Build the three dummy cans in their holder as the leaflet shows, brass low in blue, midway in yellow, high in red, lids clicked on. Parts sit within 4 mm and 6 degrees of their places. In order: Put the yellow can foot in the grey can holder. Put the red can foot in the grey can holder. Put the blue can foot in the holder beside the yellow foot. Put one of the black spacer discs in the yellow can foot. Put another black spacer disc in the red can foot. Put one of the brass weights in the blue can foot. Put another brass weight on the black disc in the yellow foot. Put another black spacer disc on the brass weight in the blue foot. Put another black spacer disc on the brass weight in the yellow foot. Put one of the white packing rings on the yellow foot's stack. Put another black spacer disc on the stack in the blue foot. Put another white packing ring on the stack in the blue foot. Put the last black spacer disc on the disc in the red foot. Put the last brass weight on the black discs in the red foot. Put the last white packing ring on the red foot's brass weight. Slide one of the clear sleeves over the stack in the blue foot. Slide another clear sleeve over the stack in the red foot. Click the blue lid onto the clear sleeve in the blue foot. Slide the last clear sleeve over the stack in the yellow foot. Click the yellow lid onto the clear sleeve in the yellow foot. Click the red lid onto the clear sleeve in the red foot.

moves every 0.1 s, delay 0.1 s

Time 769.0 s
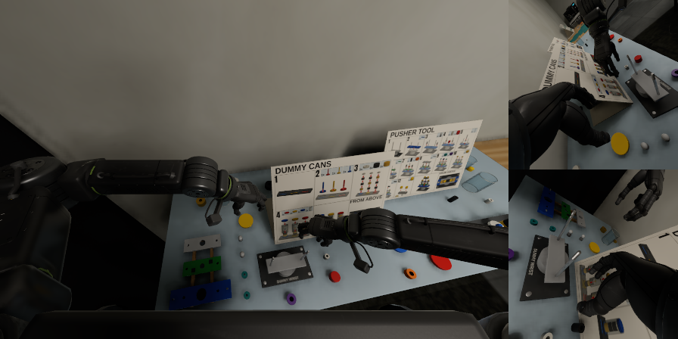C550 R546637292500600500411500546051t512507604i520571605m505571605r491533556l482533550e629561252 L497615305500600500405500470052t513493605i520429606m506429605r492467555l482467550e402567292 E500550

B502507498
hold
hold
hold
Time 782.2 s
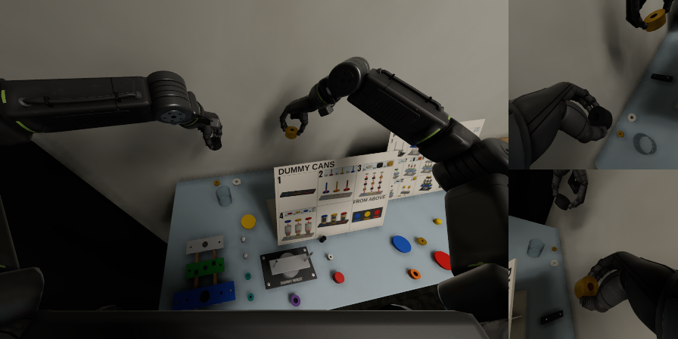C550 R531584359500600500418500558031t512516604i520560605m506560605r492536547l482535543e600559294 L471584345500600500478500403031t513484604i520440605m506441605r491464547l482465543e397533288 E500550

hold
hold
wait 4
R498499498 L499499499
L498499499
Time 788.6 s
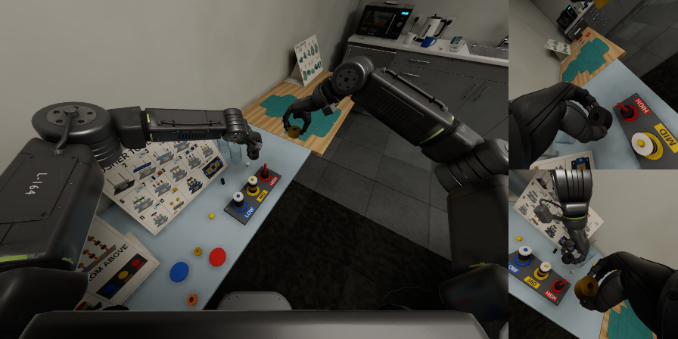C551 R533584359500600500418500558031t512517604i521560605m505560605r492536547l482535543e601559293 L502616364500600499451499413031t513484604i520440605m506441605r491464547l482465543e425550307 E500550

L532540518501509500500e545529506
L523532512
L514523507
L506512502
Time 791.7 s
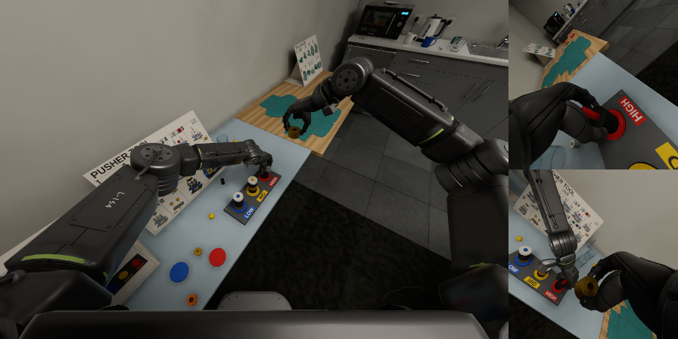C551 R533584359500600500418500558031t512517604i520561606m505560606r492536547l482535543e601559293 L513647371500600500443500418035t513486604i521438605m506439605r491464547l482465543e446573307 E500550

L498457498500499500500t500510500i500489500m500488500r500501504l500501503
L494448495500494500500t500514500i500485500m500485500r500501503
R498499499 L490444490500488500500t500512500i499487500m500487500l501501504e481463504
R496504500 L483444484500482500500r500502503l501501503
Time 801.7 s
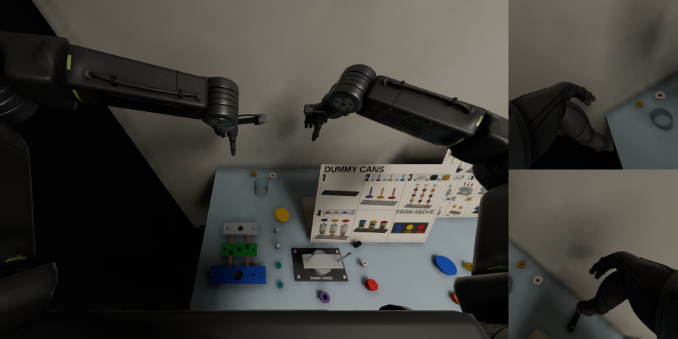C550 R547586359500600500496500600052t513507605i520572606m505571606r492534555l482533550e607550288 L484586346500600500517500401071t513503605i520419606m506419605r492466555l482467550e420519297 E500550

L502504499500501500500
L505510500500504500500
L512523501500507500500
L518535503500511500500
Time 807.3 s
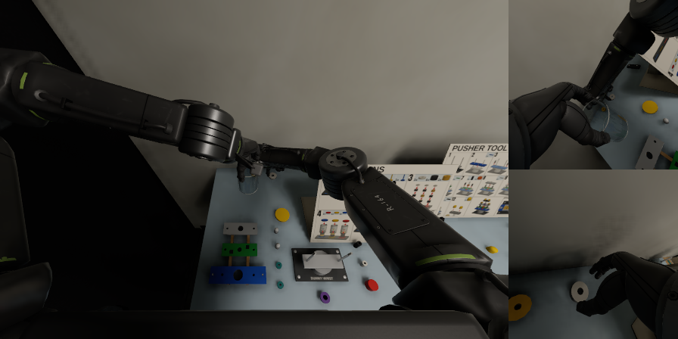C550 R523655373500600500576500564052t513507605i520572606m505571606r492534555l482533550e551575307 L497584318500600500457500410052t513494605i520429606m505429605r491464547l481465543e413521294 E500550

R501502498
hold
hold
hold
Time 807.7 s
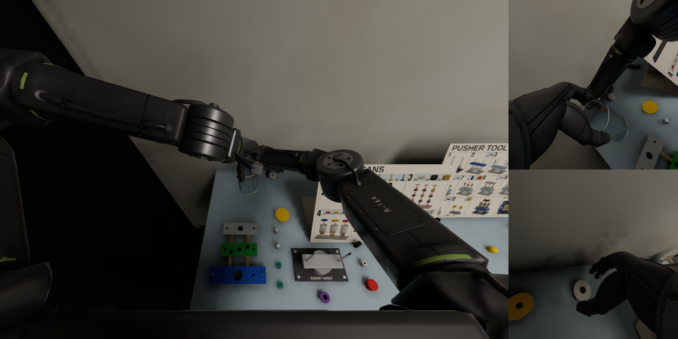C550 R523656373500600500576500564052t513507605i520572606m505571606r492534555l482533550e550577306 L497585318500600500457500410052t513494605i520429606m505429605r491464547l481465543e413521294 E500550

R501506499t500504500i500496500m500495500
R501512499
R500515499t500504500i500496500m500494500
R500512499t500504500i500495500m500494500
R501508498t500504500i500495500m500494500
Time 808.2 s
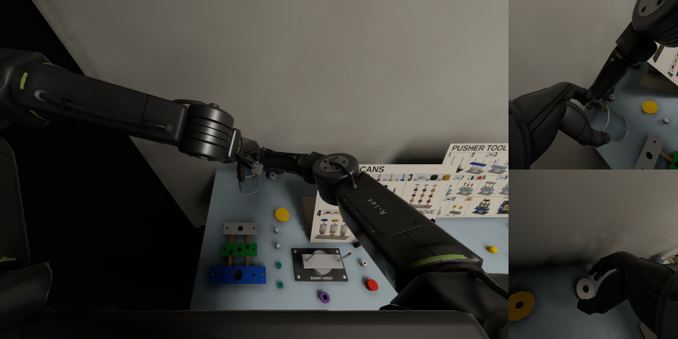C550 R523659374500600500576500564044t513511605i520568606m505566606r492534555l482533550e547579305 L497584318500600500457500410052t513494605i520429606m505429605r491464547l481465543e413521294 E500550

R501504498t500504500i500495500m500494500
Rt500504500i500494500m500494500
R500501498t499500500i500494500m500499500
Ri500494500
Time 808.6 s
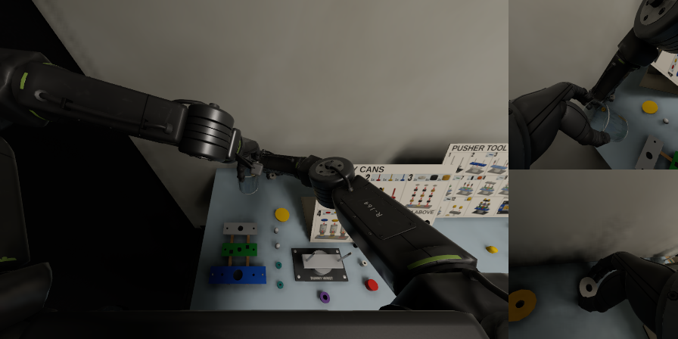C550 R523661374500600500577500564034t513514605i520561606m505560606r492534555l482533550e546581305 L497584318500600500457500410052t513494605i520429606m505429605r491464547l481465543e413521294 E500550

Rt500504499i500498499m500497499
Rt501511498i499496498m500494498r500500499l500500499
Rt502516497i499494498m500492497r500500497l501500498
Rt502517497i499492499m500492498
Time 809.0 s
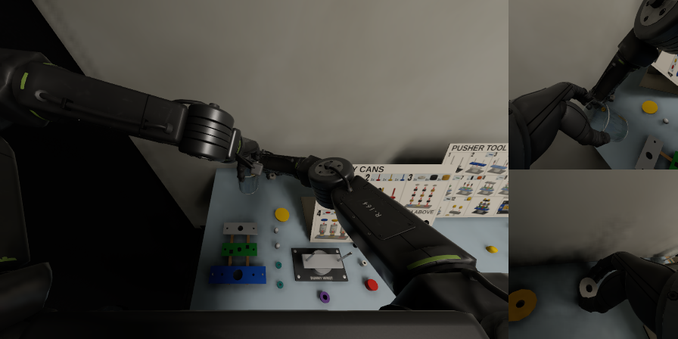C550 R523661374500600500576499564032t512514604i520559605m505559605r492534555l482533550e546581305 L497585319500600500457500410052t513494605i520429606m505429605r491464547l481465543e413521294 E500550

Rr500500498l501500498
R501497498r500500498l500500498
R501492498i499493498r500500498l500500498
R501481498
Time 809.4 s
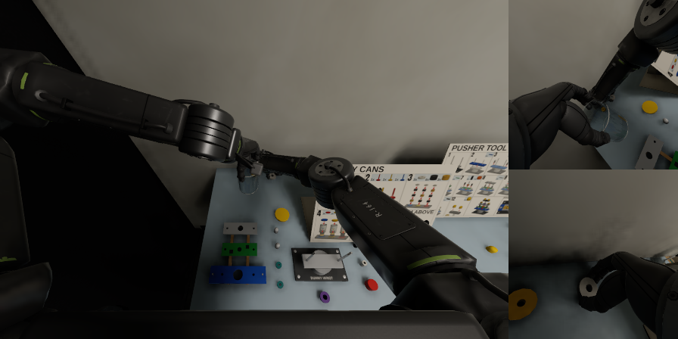C550 R523661374500600500576500564031t513515604i520559606m505559605r492534552l483533547e546581305 L497584319500600500457500410052t513494605i520429606m505429605r491464547l481465543e413521294 E500550

R501469498500498500500r500500498l500500498e517476509
R503456497500493500500e528466511
R505445494500486500500e539457511
R507436492500481500500r500501498l500501498e544447508
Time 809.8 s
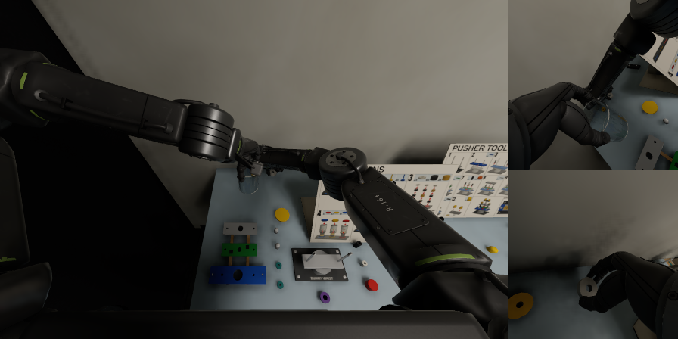C551 R523653373500600501575499566031t513515604i520559605m505559605r492534550l482533545e552574307 L497584318500600500457500410052t513494605i520429606m505429605r491464547l481465543e413521294 E500550

R510432491499477500500e545442503
R513431490499476500500e545442497 Le500501501
R515431489499476500500e546447490
R517432489499476500500r499501499l500501500e545453485
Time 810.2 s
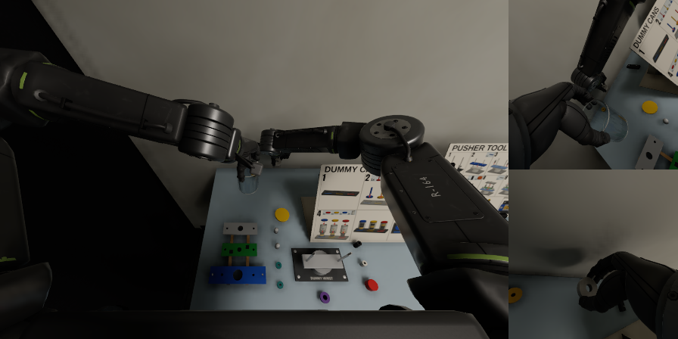C550 R526631371500600501556499583031t513515604i520559605m505559605r492535548l482534543e568555309 L497584318500600500457500410052t513494605i520429606m505429605r491464547l481465543e413521294 E500550

R519433488499476500500
R523435487499476500500
R527437485499476500500
R531441484499476500500
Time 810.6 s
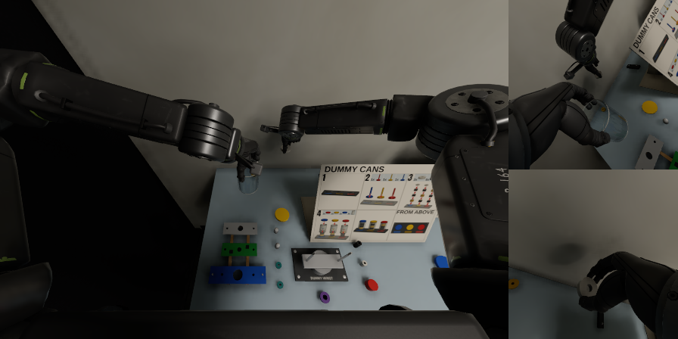C550 R532608367500600501531499595031t513515604i520559605m505559605r491536547l482535543e584540302 L497584318500600500457500410052t513494605i520429606m505429605r491464547l481465543e413522294 E500550

R533446482499477500500
R530455484500481500500
R524467487500486500500
R515479492500491500500
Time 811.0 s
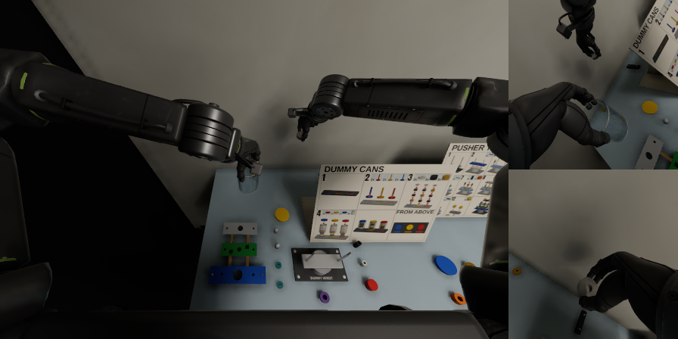C550 R542589362500600500505500600031t513515604i520559605m505559605r491536547l482535543e600533291 L497584318500600500457500410052t512494605i520429606m505429605r491464547l481465543e413522294 E500550

R507489496
hold
hold
hold
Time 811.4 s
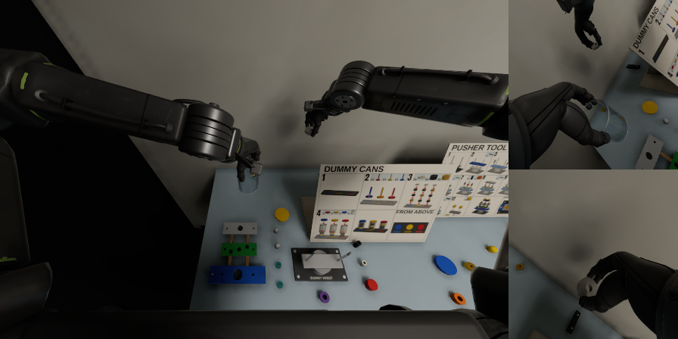C550 R546584360500600501497499600031t513515604i520559605m505559605r491536547l482535543e605532287 L497584319500600500457500410052t513494605i520429606m505429605r491464547l481465543e413522294 E500550

hold
B500499500
B499496500
B498492500
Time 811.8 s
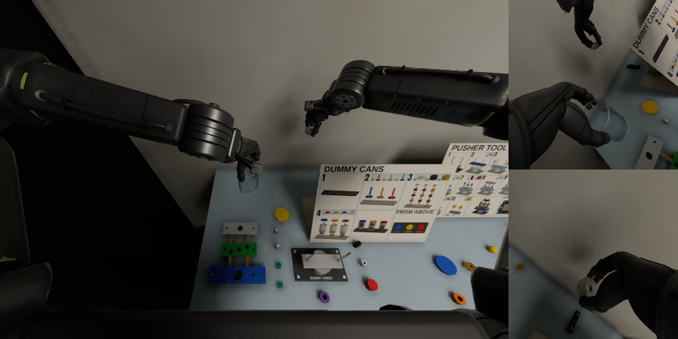C550 R547584360500600500497500600031t513515604i520559605m505559605r491536547l482535543e605532287 L497584318500600500457500410052t512494605i520429606m505429605r491464547l481465543e413522294 E500550

B497487500
B497482500
B496478500
B495473500
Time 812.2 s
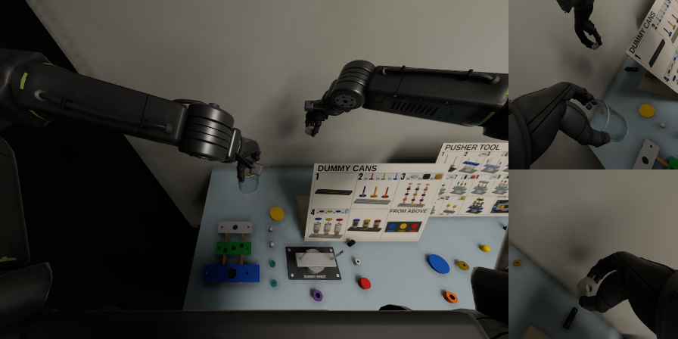C550 R547584360500600500497500600031t513515604i520559605m505559605r491536547l482535543e604532287 L497584318500600500457500410052t512494605i520429606m505429605r491464547l481465543e412522295 E500550

B494469500
B493466500
B492462499
B491458499
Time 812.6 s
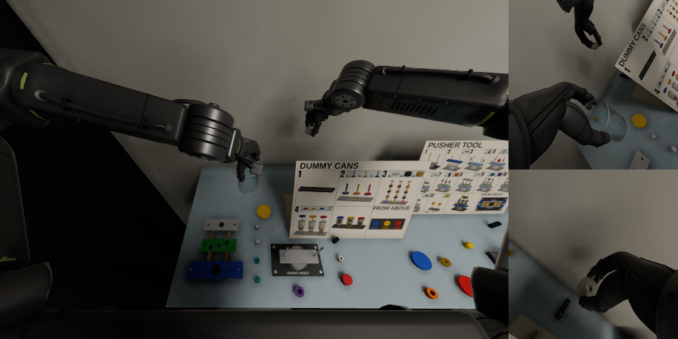C550 R547584360500600500497500600031t513515604i520559605m505559605r491536547l482535543e603532287 L497584318500600500457500410052t512494605i520429606m505429605r491464547l481465543e411522295 E500550

B491454500
B490451500
B489448500
B489445500
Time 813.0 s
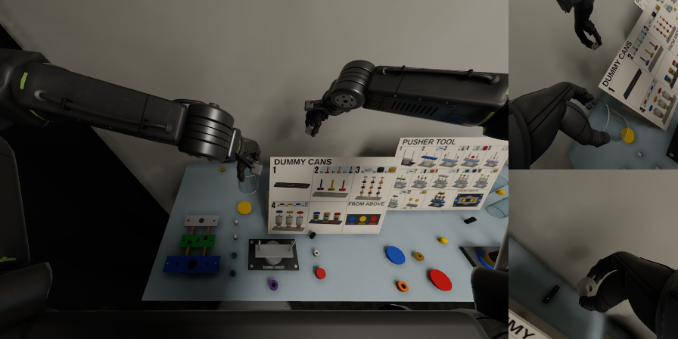C550 R547584360500600500497500600031t513515604i520559605m505559605r491536547l482535543e602532287 L497584318500600500457500410052t512494605i520429606m505429605r491464547l481465543e410522295 E500550

B489442500
B488440499
B487438499
B487437500
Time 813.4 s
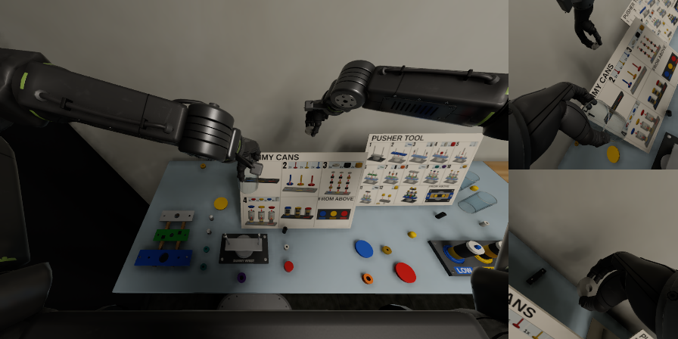C550 R547584360500600500497500600031t513515604i520559605m505559605r491536547l482535543e601532287 L497584318500600500457500410052t512494605i520429606m505429605r491464547l481465543e410522295 E500550

B487435500
B487434499
B487432499
B486432500
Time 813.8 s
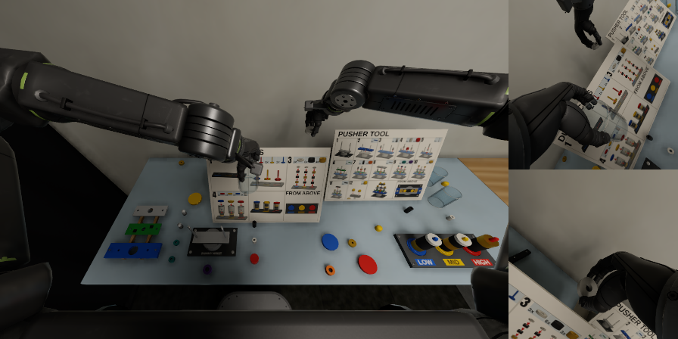C550 R547584360500600500497500600031t513515604i520559605m505559605r491536547l482535543e601532288 L497584319500600500457500410052t512494605i520429606m505429605r491464547l481465543e409522295 E500550

B486432500
B486432500
Lt502484499i499507499 B487431500
B487432499
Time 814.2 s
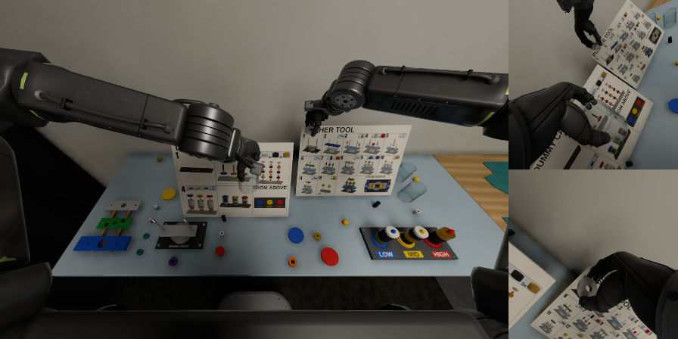C550 R546584360500600500497500600031t513515604i520559605m505559605r491536547l482535543e601532288 L497584318500600500457500410052t513494605i520429606m505429605r491464547l481465543e409522295 E500550

B486433499
B486435500
B487436500
B488438499
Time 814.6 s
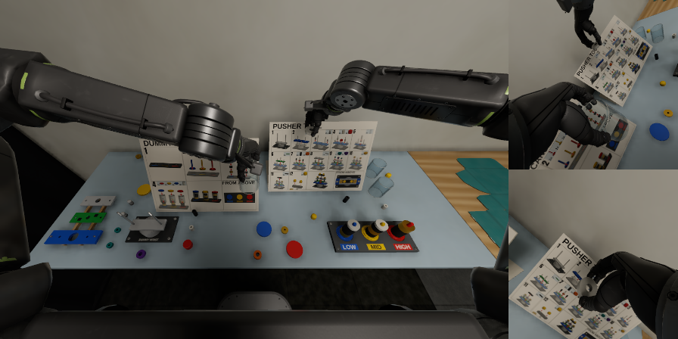C550 R546584360500600500497500600031t513515604i520559605m505559605r491536547l482535543e601532287 L497584318500600500457500410052t514494605i519429605m505429605r491464547l481465543e409522295 E500550

Lt500484499m501508499 B488440500
B488442500
B489444500
B490447499
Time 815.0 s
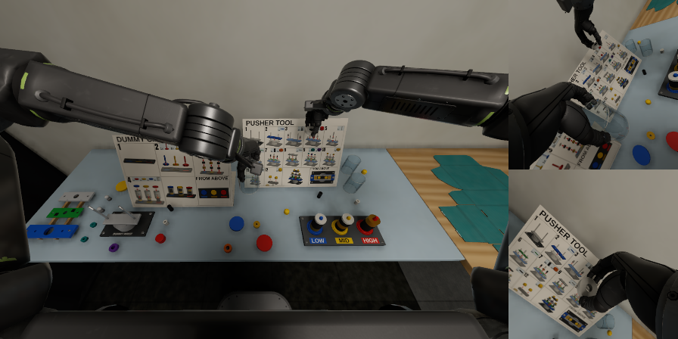C550 R546584360500600500497500600031t513515604i520559605m505559605r491536547l482535543e601532287 L497584319500600500457500410052t513494605i520429605m506429605r491464547l481465543e409522295 E500550

B490451499
B490454500
B491457500
B492461500
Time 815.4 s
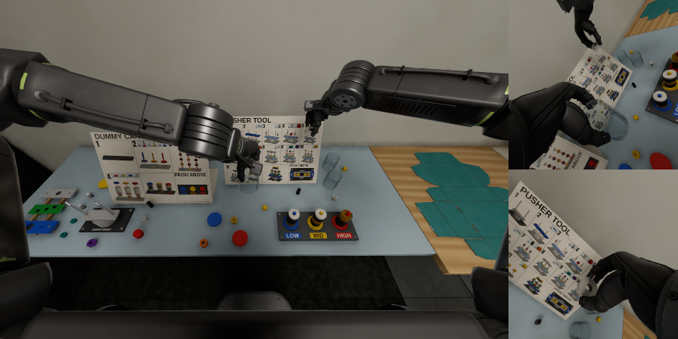C550 R546584360500600500497500600031t513515604i520559605m505559605r491536547l482535543e602532287 L496584319500600500457500410052t513494605i520429605m506429605r491464547l481465543e410522295 E500550

B493465500
B494469500
B495473500
B496477500
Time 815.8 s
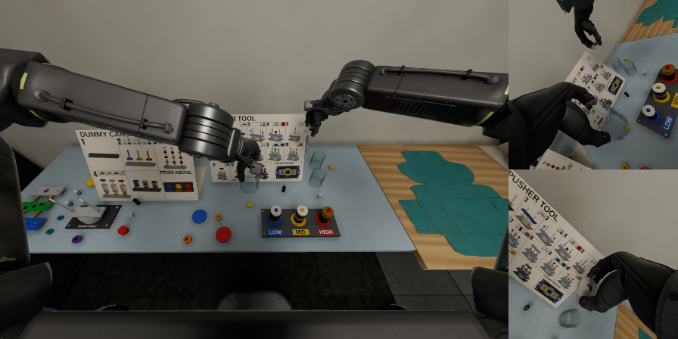C550 R546584361500600500497500600031t513515604i520559605m505559605r491536547l482535543e602532287 L496584319500600500457500410052t513494605i520429605m506429605r491464547l481465543e410522295 E500550

Lt499484499m500508499 B496481500
B497486500
B498490500
hold
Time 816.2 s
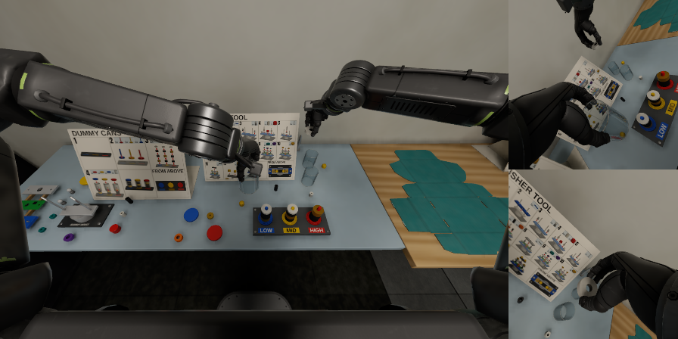C550 R546584360500600500497500600031t513515604i520559605m505559605r491536547l482535543e603532287 L496584319500600500457500410052t512494605i520429605m506429606r491464547l481465543e411522294 E500550

hold
hold
hold
Lt502484499
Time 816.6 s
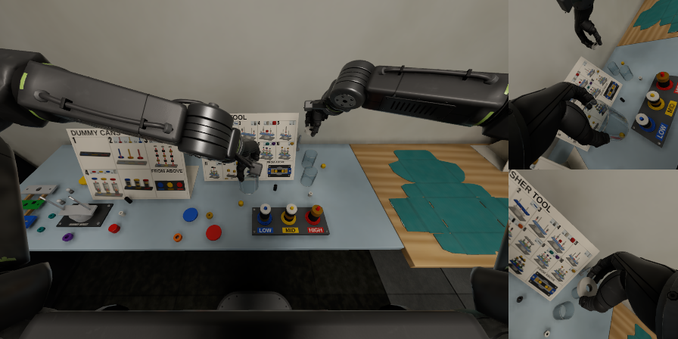C550 R546584360500600500497500600031t513515604i520559605m505559605r491536547l482535543e605532287 L497584319500600500457500410052t512494605i520429605m506429606r491464547l481465543e413522294 E500550

hold
hold
hold
hold
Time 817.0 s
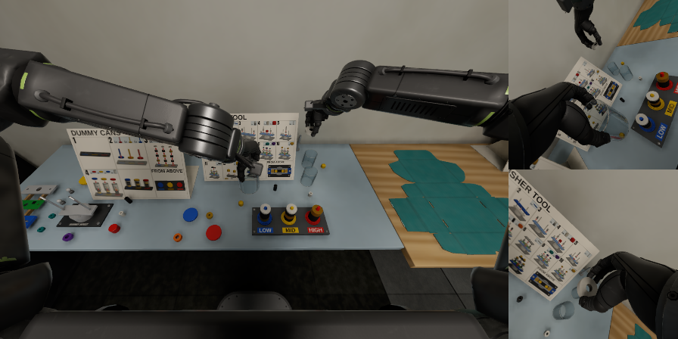C550 R546584360500600500497500600031t513515604i520559605m505559605r491536547l482535543e604532287 L497584319500600500457500410052t513494605i520429605m506429606r491464547l481465543e412522294 E500550

R500504494 L501505499500501500500
R503510487 L505512499500503500500
R507522476 L511526499500506500500
R510533467 L517538500500509500500
